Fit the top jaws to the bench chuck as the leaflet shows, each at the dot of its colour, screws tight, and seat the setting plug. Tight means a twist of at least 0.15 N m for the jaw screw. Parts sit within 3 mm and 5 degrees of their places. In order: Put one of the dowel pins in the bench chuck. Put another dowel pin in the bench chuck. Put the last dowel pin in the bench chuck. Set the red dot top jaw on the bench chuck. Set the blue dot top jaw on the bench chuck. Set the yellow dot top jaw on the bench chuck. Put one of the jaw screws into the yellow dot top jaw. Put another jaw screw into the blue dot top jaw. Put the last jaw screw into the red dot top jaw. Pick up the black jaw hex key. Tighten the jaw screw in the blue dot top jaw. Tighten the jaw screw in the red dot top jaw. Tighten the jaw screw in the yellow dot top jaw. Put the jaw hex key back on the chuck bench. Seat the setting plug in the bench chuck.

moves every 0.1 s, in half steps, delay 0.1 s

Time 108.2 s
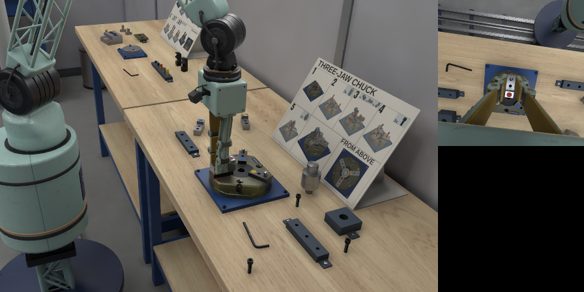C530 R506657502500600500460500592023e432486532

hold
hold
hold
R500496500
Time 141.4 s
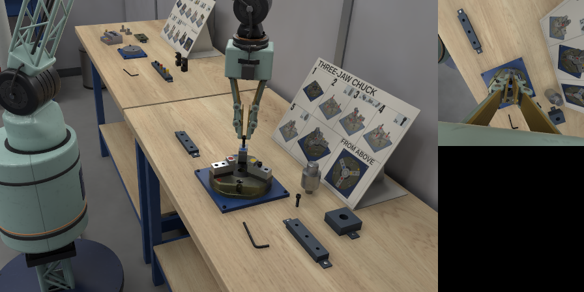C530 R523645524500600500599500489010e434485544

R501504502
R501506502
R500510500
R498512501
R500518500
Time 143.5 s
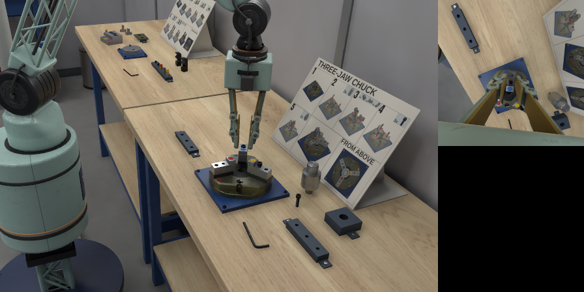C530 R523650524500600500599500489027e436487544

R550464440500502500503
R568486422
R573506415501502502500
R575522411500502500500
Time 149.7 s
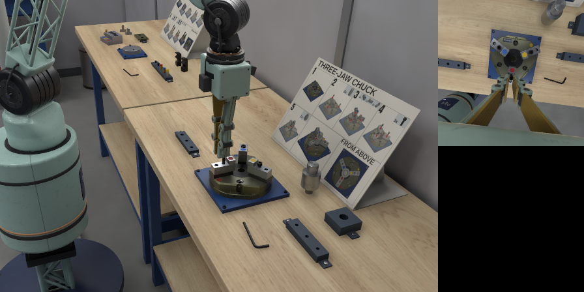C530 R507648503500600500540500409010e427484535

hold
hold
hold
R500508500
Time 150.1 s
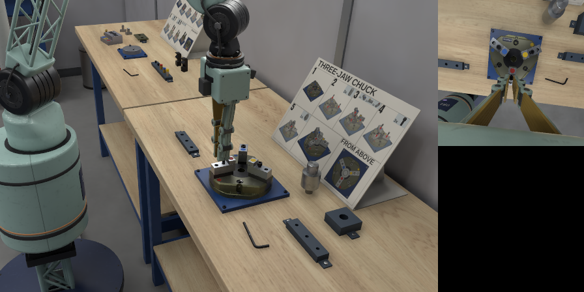C530 R507649503500600500540500409010e427484534

R500516500
R500518500
R500512500500500500516
R500506500
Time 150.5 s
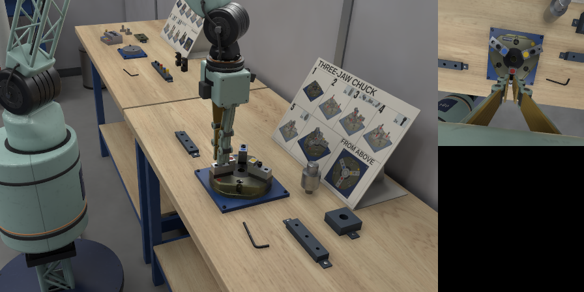C530 R507652503500600501540501409010e429485534

hold
hold
hold
hold
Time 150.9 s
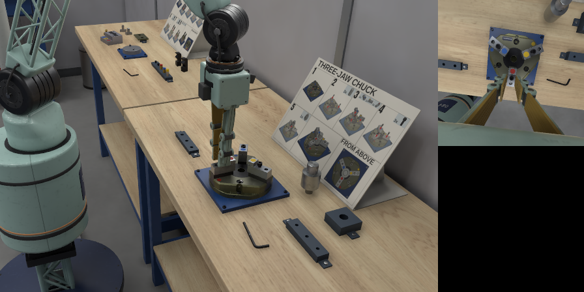C530 R507653503500600500540500409027e429485534

R500496500
R501482497501500497500
R503466492502502495500
R513462468507504483500
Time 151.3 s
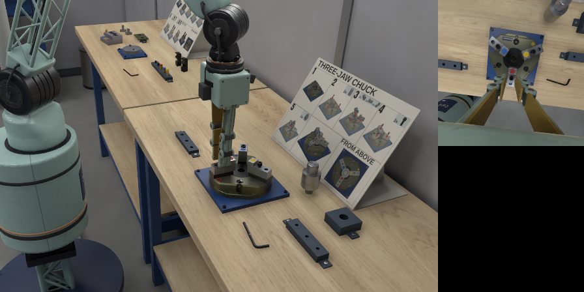C530 R507650502501600501540500408027e426483534

R526476441511506474493
R531500416515508468500
R536520409514508466500
R535532407512508467500
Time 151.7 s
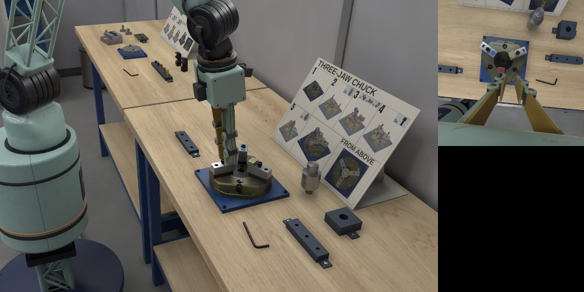C530 R512647490519598508536501407020e422484524

R532536411510508468500
R533538415507508467500
R531538416507508467500
R532538414507508467500
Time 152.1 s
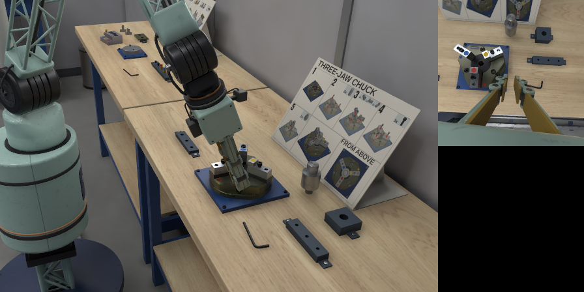C530 R519654472539591515532502405020e426490507

R532538411507508467500
R534542410507508465500
R533544413505508466500
R527542423505508470500
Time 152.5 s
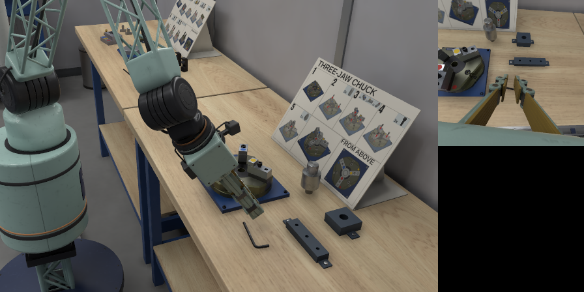C530 R526662455558579518528501404020e430501488

R520536447504506478500
R510526472502506486500
R504516491
R501508497
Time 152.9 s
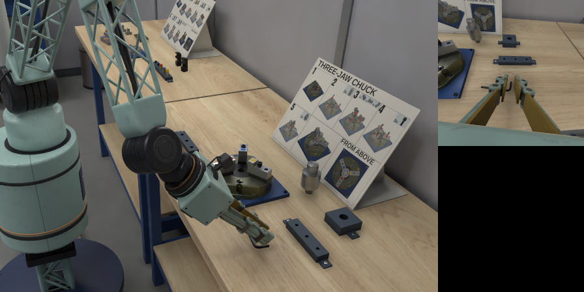C530 R530669445568571519526501403020e432509478

R499504498
hold
hold
R500508500
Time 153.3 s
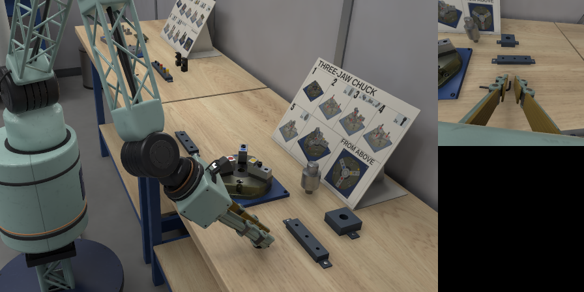C530 R530670445569571518525500403020e432509477

R498514501
R498518501
R498514501
R500510500
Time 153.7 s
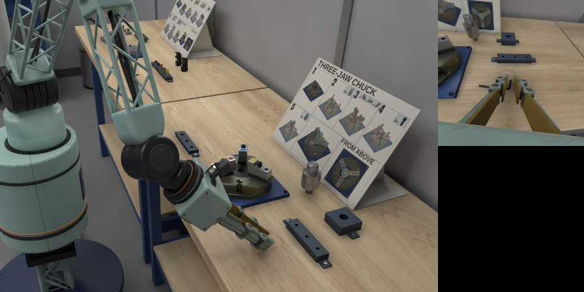C530 R529672445569571518525500403020e434511476

R500506500
hold
R500502500
R500502500500500500480
hold
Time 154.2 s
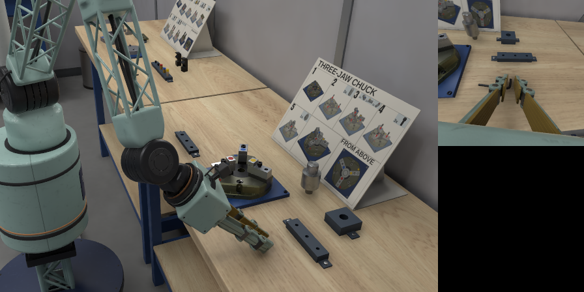C530 R529673445569571517525500403020e434511476

hold
hold
R500502500
hold
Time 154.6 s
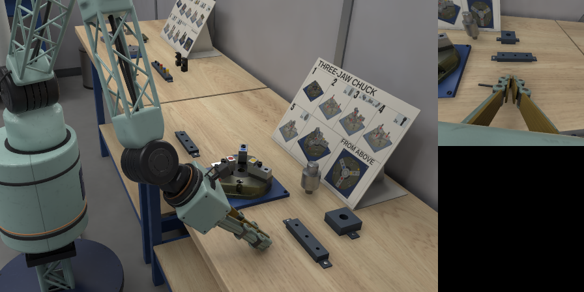C530 R529674445569571518525500403005e434511475

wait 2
R500496500
R500488500
R500472504497498504500
R499460512497496508500
R500452530496492518500
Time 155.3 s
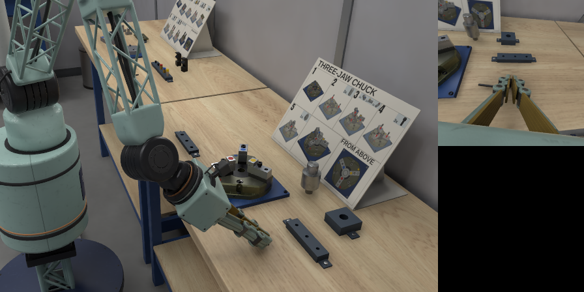C530 R529670446568571517525500403005e432508479

R500452547493488526500
R499456559490484532500
R498462562488484533500
R499470564488484533500
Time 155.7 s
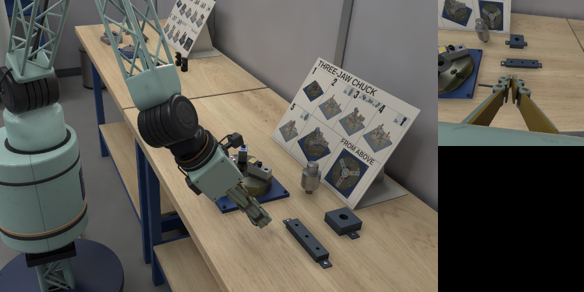C530 R529661456553583518534500406005e431498495

R498474566488484533500
R499474568488484533500
R499474571486484534500
R499476572484484533500
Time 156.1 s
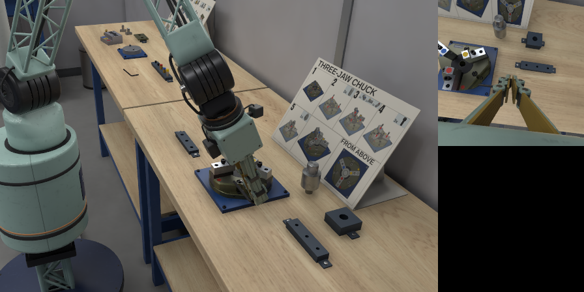C530 R528655469532594515543500410005e434493509

R498476573482484534500
R499478571482484534500
R499476571482484534500
R497476572481484533500
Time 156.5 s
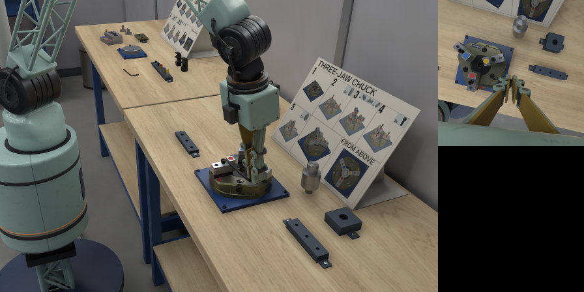C530 R528650484509600505553499415005e439492523

R498474573480484531500
R499474572480484531500
R499476572480484531500
R499478571477484530500
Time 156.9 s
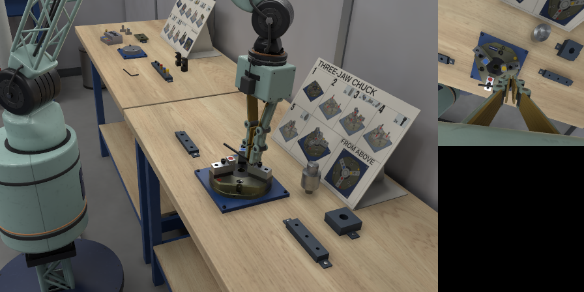C530 R527644498489599490563499422005e446493537

R499476571477484530500
R499478571475484529500
R498484569475486529500
R498492566474486527500
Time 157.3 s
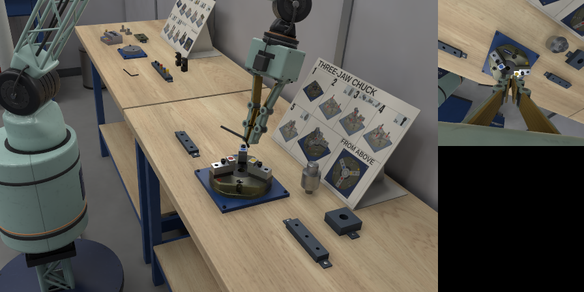C530 R527639513473592471571499430005e454496551

R499500564474484527500
R498516557474484527500
R497536547473486526500
R501548531476488519500
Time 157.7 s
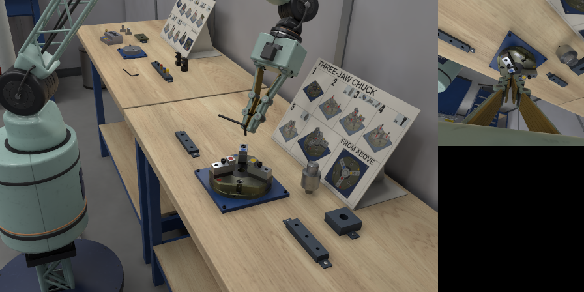C530 R527640525463579452579499438005e465504564

R501546515484492513500
R499534503494496505500
R498518501
R498506501
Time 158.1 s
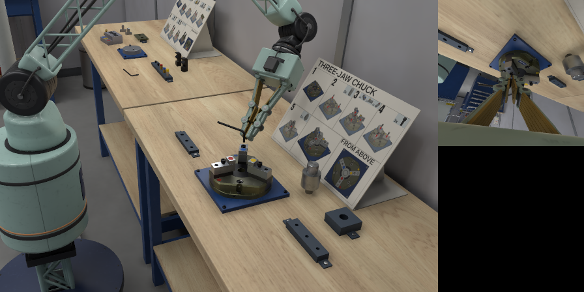C530 R526649527459570442581500442005e473511569

hold
hold
hold
hold
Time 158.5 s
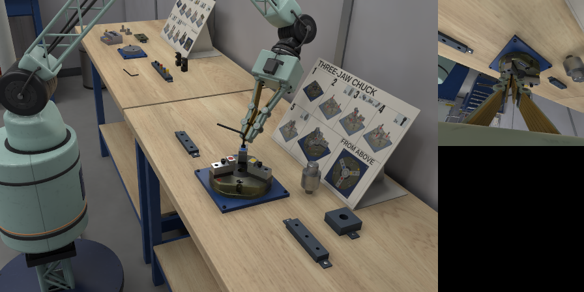C530 R526649528459571443582500442005e473511569

hold
R500504500498498501500
R501506502496498502500
R501508502496502502500
R500508500498504501500
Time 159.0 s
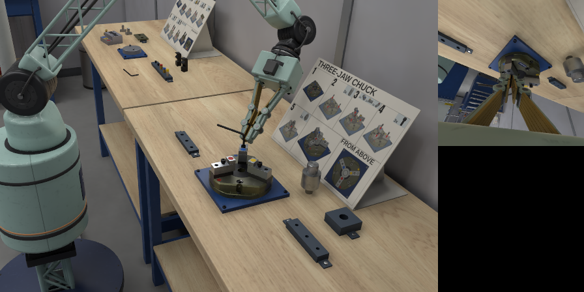C530 R526650528459570441582500442005e474512570

R501508497500506500500
R502506499500506500500
R502504499500508500500
R502504499500508500500
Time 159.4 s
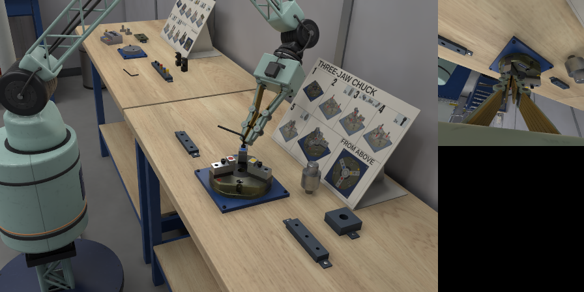C530 R527651528456569443579500438005e476514569

hold
hold
R500502500499500498514
hold
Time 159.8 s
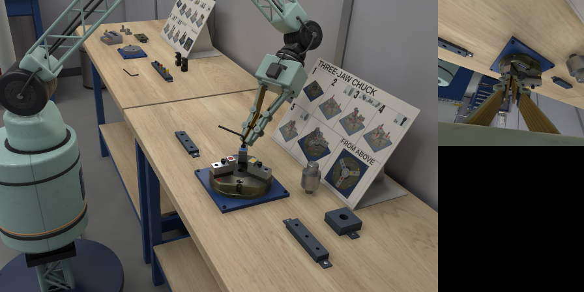C530 R527652528455569444577500437005e477515568

hold
hold
R501498502
R511488512
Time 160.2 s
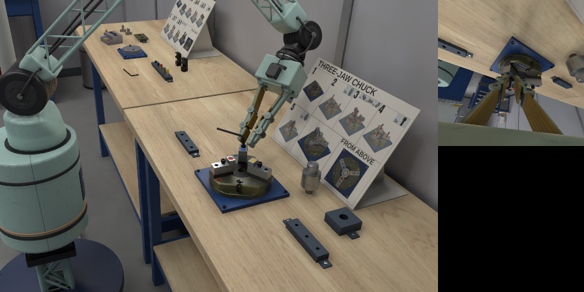C530 R527652528455570444577499436020e477515568

R521480523504500498500
R529478521513500491500
R530482505524500481480
R529488474532502474500
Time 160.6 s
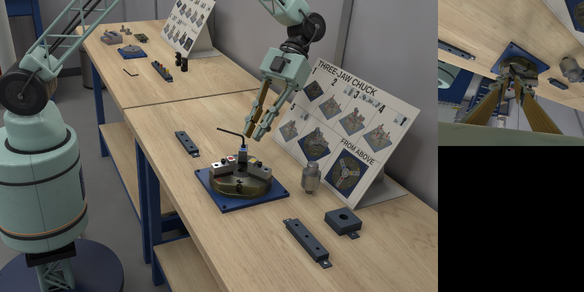C530 R532648531459576450577500437019e473511567

R526494446534502471500
R498500418534500471500
R460500410534500471500
R423500434534500471500
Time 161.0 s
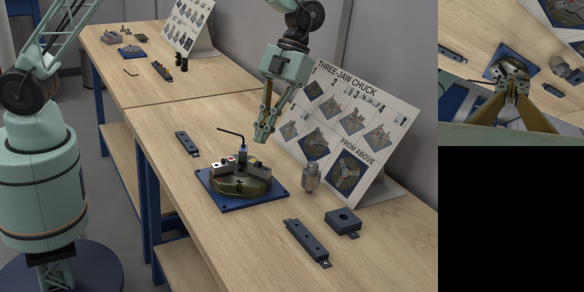C530 R532648517474592470577501436000e459500551

R402500472533500472500
R404498523530500471500
R422500563531500473500
R468502589526500480500
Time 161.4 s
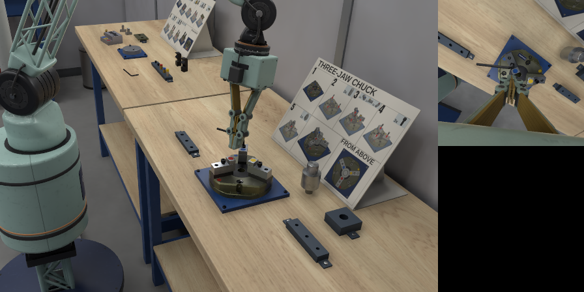C530 R513648519494599491577499436000e433485545

R513502595520500487500
R564502575513494495500
R591500541507486501500
R602506492505482502500
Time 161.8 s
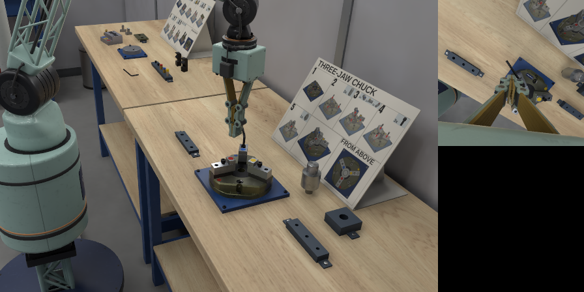C530 R523648533500600498580499440000e435485549

R588508448504482500500
R547506412504482498500
R505504401502480499500
R453500414501480497500
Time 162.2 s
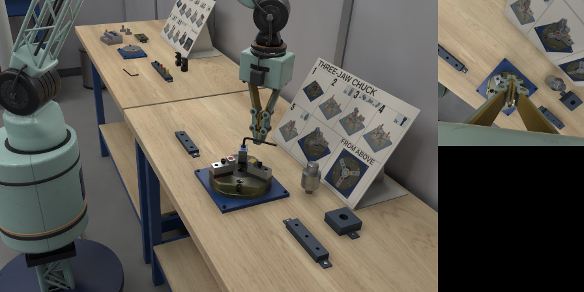C530 R533649519498600500587502451000e444491540

R420500442500482496500
R401498493496482497500
R407500537496482500500
R440500579496480502500
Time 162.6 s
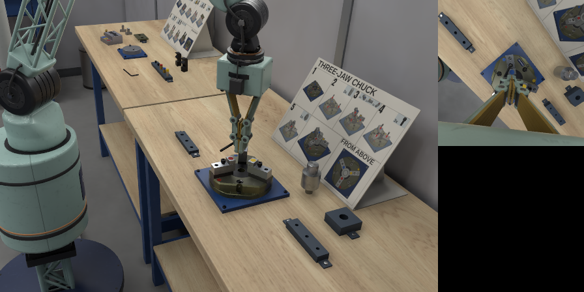C530 R516649515501600501593499463000e431485540

R478500597497480504500
R533500593500482504500
R570500574500482504500
R595502527502480504500
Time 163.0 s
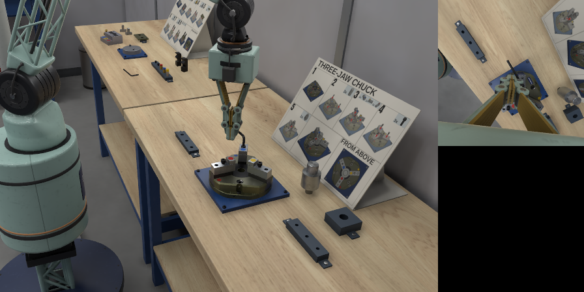C530 R519649533501600498597499476000e432484548

R600504484504480503500
R576502433504482500500
R540502407504482498500
R487500401503482496500
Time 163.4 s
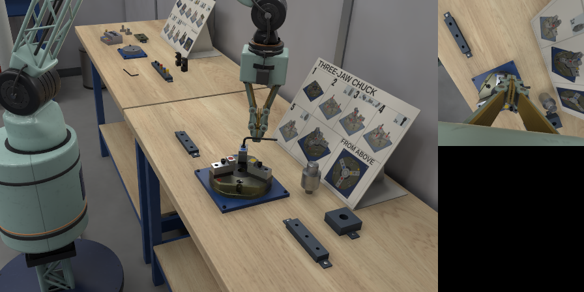C530 R533649523498600500599502490000e444491542

R446502418501482497500
R413498458498482496500
R399498501496480497500
R414498552496480500500
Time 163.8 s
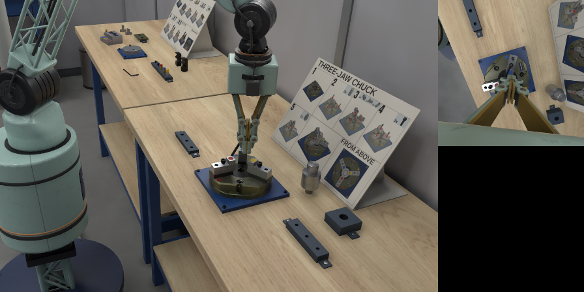C530 R519649513501600501600499503000e434486538

R445500585496482502500
R497502598497482504500
R541500591500482504500
R581500559503480505500
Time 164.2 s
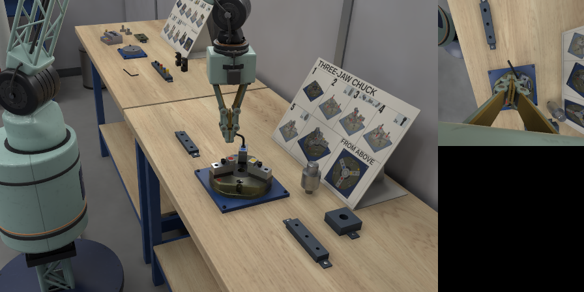C530 R515649531501600499599499516000e430483547

R600502518502480504500
R595502466503482501500
R571502429504482500500
R523500402504482498500
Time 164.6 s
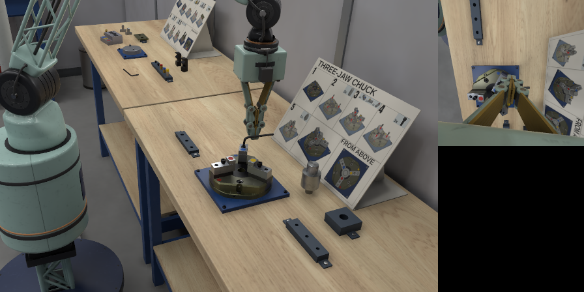C530 R533649527499600499595502530000e444490545

R478502401501482497500
R433500429500482496500
R407500465498482496500
R403500517497482499500
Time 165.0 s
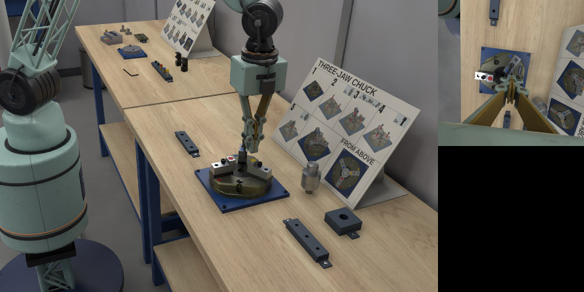C530 R523649512500600502591499542000e437488537

R419498560496482500500
R462498592496480502500
R504498602497480504500
R554502582500482504500
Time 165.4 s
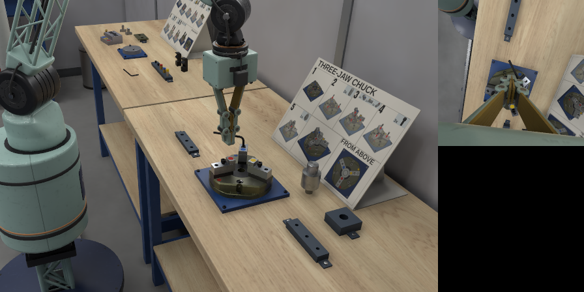C530 R513649528502600499584499554000e428483546

R588502551502482504500
R602502501504482503500
R593502458504482503500
R557502419504482500500
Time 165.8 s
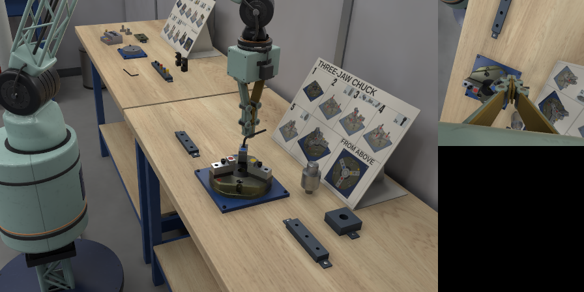C530 R531649530499600499576502565000e442489546

R515502400503480496500
R463500407500482496500
R426498432500482496500
R405500482499482498500
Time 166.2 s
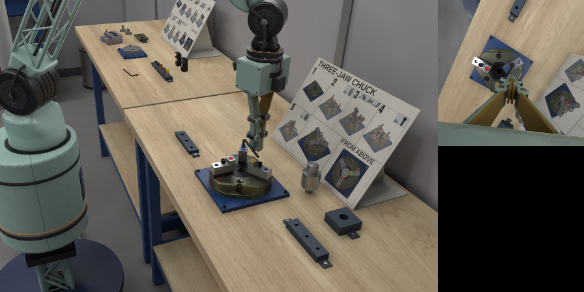C530 R526649513500600501567499575000e440489537

R402498524497482499500
R429500558496488502500
R459498564
R487500554
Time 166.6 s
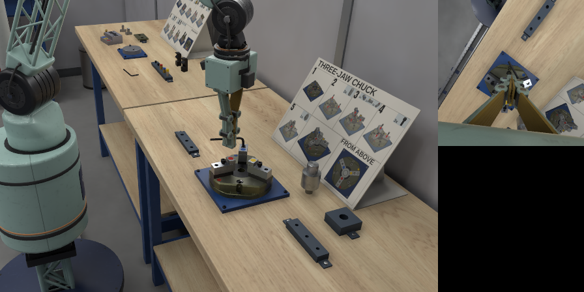C530 R511649521502600500560499580000e428483543

R498500539
R504500521
hold
hold
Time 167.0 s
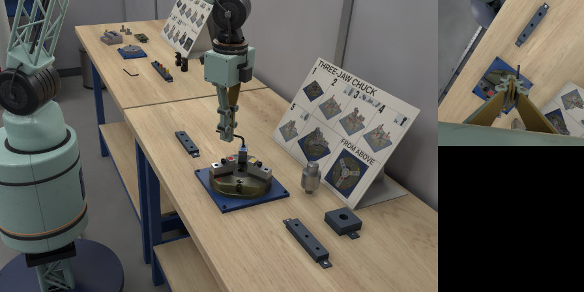C530 R511649526500600499560500580000e428483545

hold
R504482491500500500522
R510462486
R521464489498498496500
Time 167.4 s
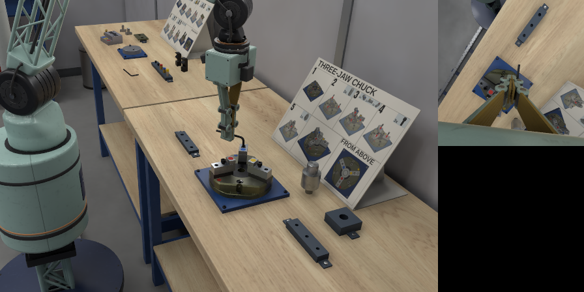C530 R512645525500600500560500580002e426482545

R537486497496496493500
R543512500494494492500
R541524501493494490500
R527532500
